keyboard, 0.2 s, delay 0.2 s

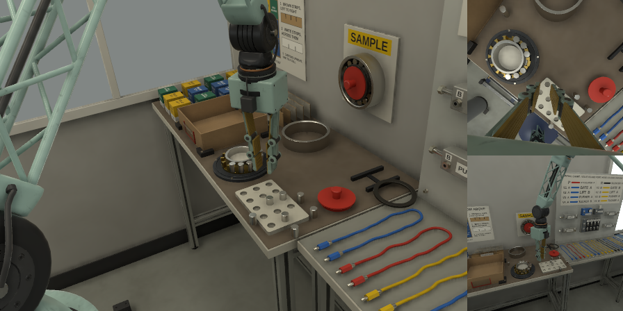R 20 564 932, 0 100 1, 85 1 -52, 30. Camera 646, -5 50 87, 99 11 0

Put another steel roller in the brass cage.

> d12 f1 s23 e8 z3
